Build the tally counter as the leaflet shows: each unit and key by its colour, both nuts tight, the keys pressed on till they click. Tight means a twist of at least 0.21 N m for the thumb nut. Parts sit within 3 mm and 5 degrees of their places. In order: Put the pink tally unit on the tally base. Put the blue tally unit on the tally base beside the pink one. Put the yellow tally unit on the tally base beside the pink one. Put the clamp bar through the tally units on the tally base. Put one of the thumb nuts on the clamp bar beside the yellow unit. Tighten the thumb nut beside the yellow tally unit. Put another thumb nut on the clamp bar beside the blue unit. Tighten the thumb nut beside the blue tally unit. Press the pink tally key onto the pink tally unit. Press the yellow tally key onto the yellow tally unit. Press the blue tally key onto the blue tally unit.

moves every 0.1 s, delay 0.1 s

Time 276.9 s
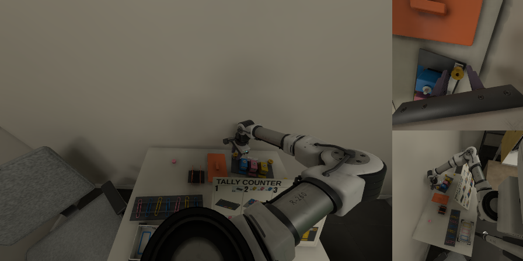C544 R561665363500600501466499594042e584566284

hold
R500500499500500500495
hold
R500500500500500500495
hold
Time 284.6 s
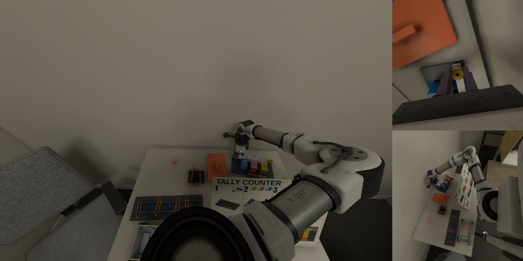C544 R561666362499600500520500598027e584565285

R499500500499521500500
R500500500499509500500
hold
R500500500500500500500
hold
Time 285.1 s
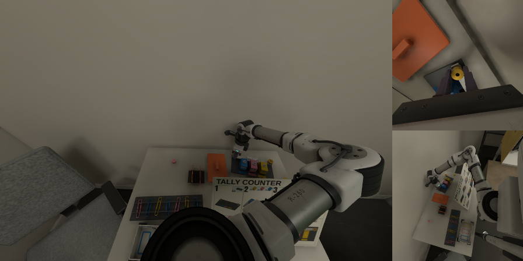C544 R561666362500600500545500589027e583564286

hold
R500500501500500500514
R500500501500500500509
hold
R500500500
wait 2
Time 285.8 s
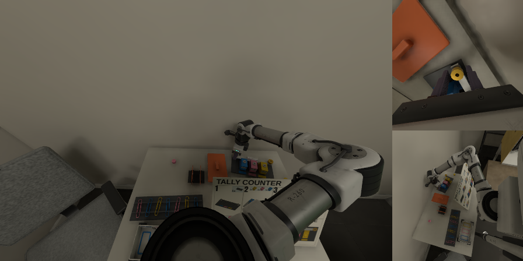C545 R560667361500600500545500589035e582565285

R500500500500496500500
R500500500500480500500
R500500500500463500500
R500500500500454500500
R500501500500452500500
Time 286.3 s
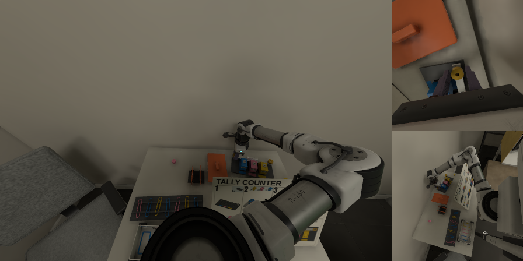C545 R560667361500600500511500599036e582566284

R500501500500451500500
R500500500500451500500
R500499500500452500500
R500500500500452500500
R500500500500451500500
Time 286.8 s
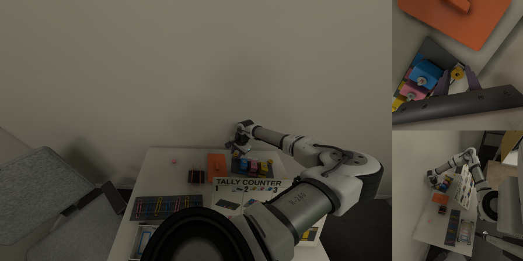C544 R561666363500600500431500573036e584568285

R500501500500451500500
R500500500500452500500
R500500500500455500500
R500500500500471500500
R500500500500488500500
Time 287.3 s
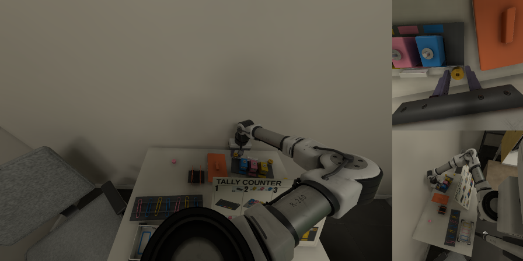C544 R561666362500600500400500498036e585570284

hold
R500500500500500500465
hold
hold
hold
hold
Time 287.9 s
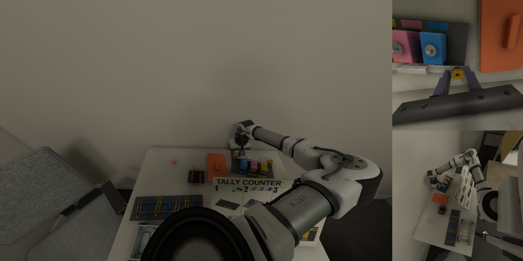C544 R561666362500600500400500494028e585570284

hold
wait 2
R500500500500517500500
R500500500500534500500
R500500500500541500500
R500500500500541500500
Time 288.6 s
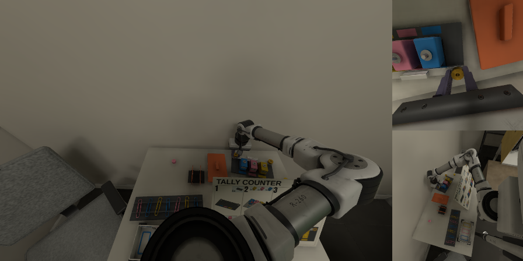C544 R561666362500600500401500517027e585569284

R500500500500541500500
R500500500500542500500
R500500500500542500500
R500500500500542500500
R500500500500541500500
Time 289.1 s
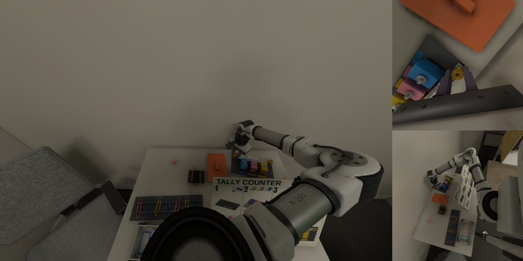C544 R561666362500600500439500579027e585568285

R500500500500541500500
R500500500500542500500
R500500500500542500500
R500500500499542500500
R500500500499539500500
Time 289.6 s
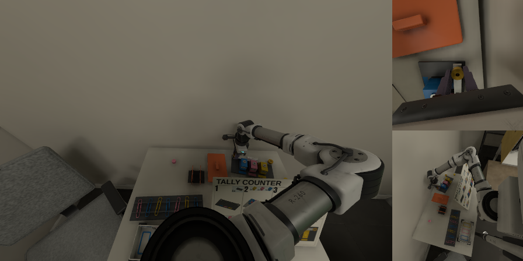C544 R561666362500600500509500600027e584566285

R500500500500525500500
hold
hold
R500500501500500500500
R500500501500500500514
R500500501500500500509
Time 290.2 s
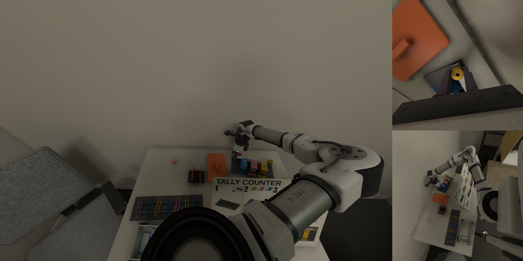C544 R561666362500600500545500589027e584565286

hold
hold
hold
hold
R500500499500497500500
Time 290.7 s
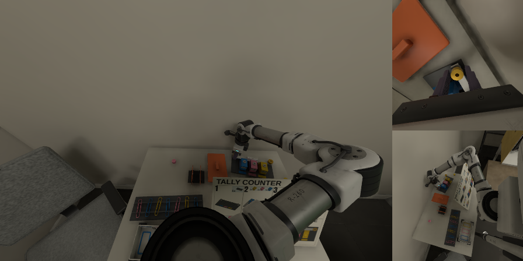C544 R561666363500600500545500589036e583565286

R500500499500481500500
R500500500500463500500
R500500500500453500500
R500500500500451500500
R500500500500451500500
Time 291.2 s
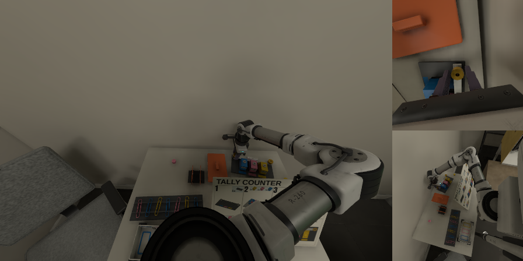C544 R561666362500600500494500600036e584566285

R500500500500452500500
R500500500500452500500
R500500500500451500500
R500500500500451500500
R500500500500452500500
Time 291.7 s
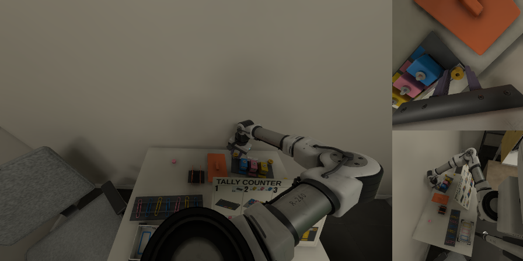C544 R561666362500600500419500559036e585568284

R500500500500452500500
R500500500500454500500
R500500500500470500500
hold
hold
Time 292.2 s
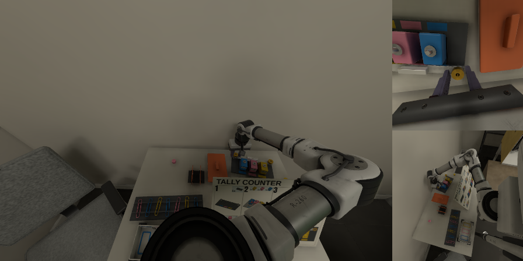C544 R561666362500600500400500494036e585570284

R500501500500500500465
hold
hold
hold
hold
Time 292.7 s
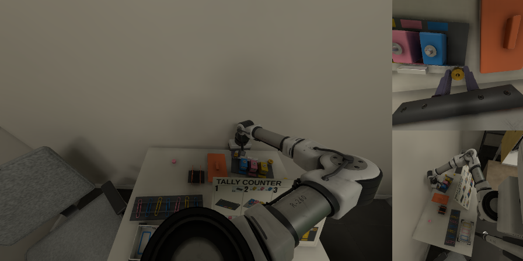C545 R560667361500600500400500494027e583571282

hold
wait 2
R500500500500517500500
R500500500500534500500
R500500500500541500500
R500500500500541500500
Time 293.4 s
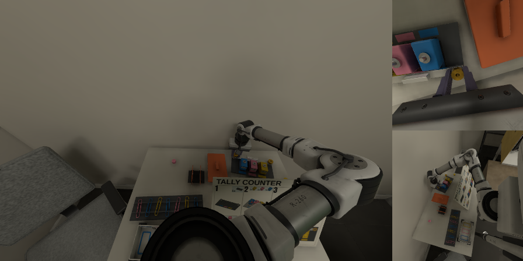C544 R561666362500600500403500524027e585570284

R500500500500542500500
R500500500500542500500
R500500500500542500500
R500500501500541500500
R500500501500541500500
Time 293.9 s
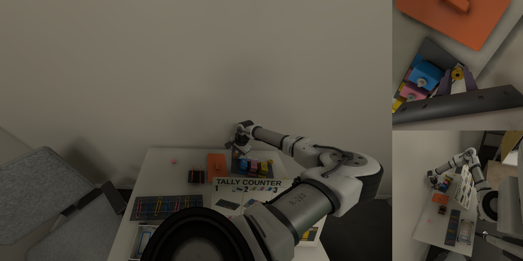C544 R561666362500600500445500584027e585568284

R500500501500542500500
R500500501500542500500
R500500500500542500500
R500500500500541500500
R500500500499539500500
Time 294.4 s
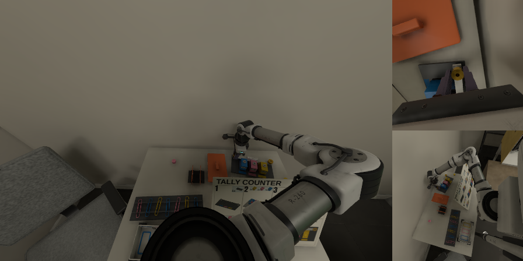C544 R561666362500600500517500599027e584566285

R500500500499525500500
R500500500500510500500
hold
hold
R500500500500500500515
R500500500500500500508
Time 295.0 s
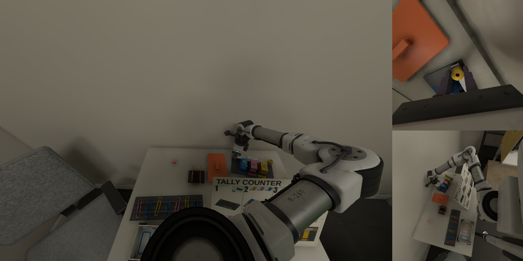C545 R560667361500600500545500589027e582566284

hold
hold
hold
hold
R500500500500496500500
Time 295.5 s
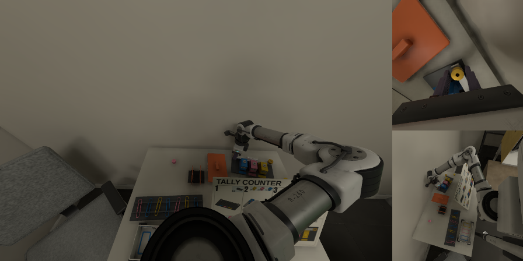C544 R561666362500600500545500589035e584565286

R500500500500480500500
R500500500500463500500
R500500500500454500500
R500500500500452500500
R500500500500451500500
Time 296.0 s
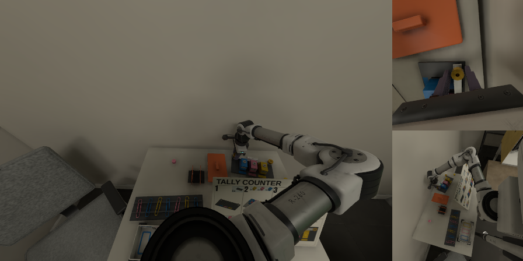C544 R561666362500600500494500600035e584566285

R500500500500451500500
R500500500500452500500
R500500500500452500500
R500500500500451500500
R500500500500451500500
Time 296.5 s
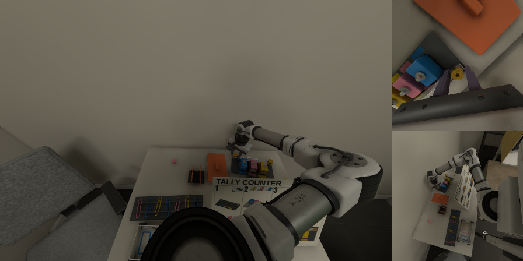C544 R561666362500600500420500560035e585569284

R500500500500451500500
R500500500500455500500
R500500500500471500500
hold
R500500500500498500500
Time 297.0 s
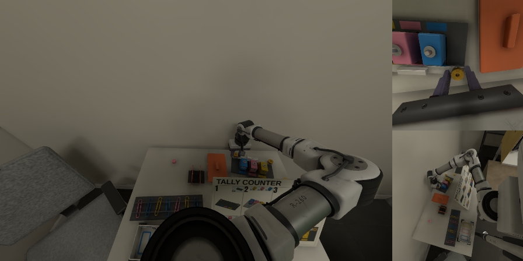C544 R561666362500600500400500494035e585570284

R500500500500500500466
hold
hold
hold
hold
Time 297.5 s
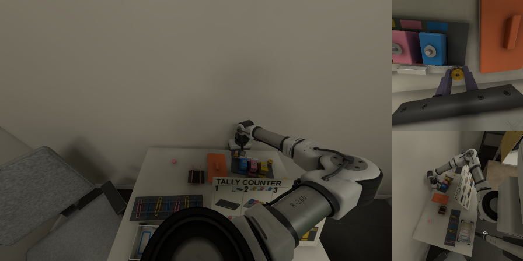C544 R561666362500600500400500494027e585570284

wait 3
R500500501500517500500
R500500501500533500500
R500500501500541500500
R500500500500542500500
R500500501500542500500
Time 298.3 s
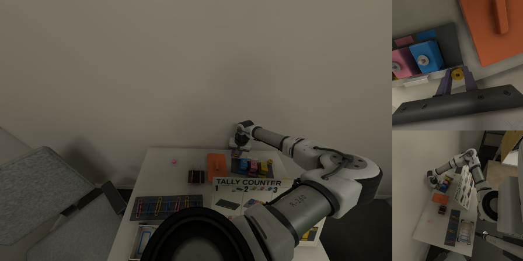C545 R559665363500600500405500531027e583568284

R500500501500542500500
R500500501500542500500
R500500501500541500500
R500500501500541500500
R500500501500542500500
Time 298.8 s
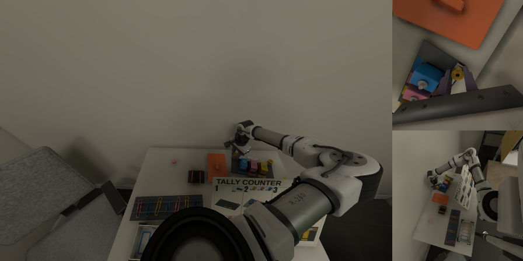C544 R561666362500600500451500587027e585568285

R500500501500542500500
R500501501500542500500
R500501501500542500500
R500501501500539500500
R500501501500525500500
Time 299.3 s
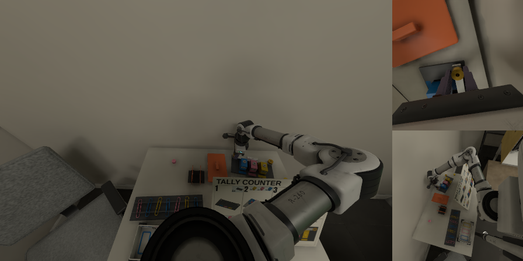C545 R559665363500600500524500597027e582565286

hold
hold
hold
R500500500500500500500
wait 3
R500500500500500500515
R500500500500500500508
hold
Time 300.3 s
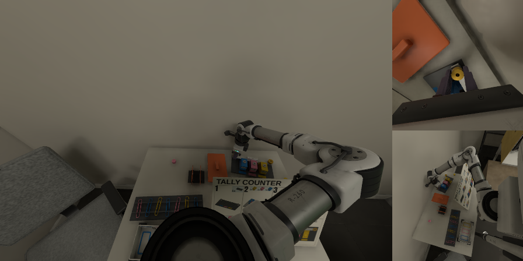C545 R560667361500600500546500589027e582566284

hold
hold
hold
R500500500500492500500
R500500500500474500500
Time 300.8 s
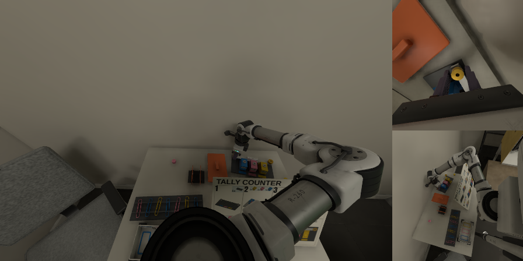C544 R561666362500600500545500589035e584565286

R500501500500459500500
R500501500500452500500
R500500500500451500500
R500500500500452500500
R500500500500452500500
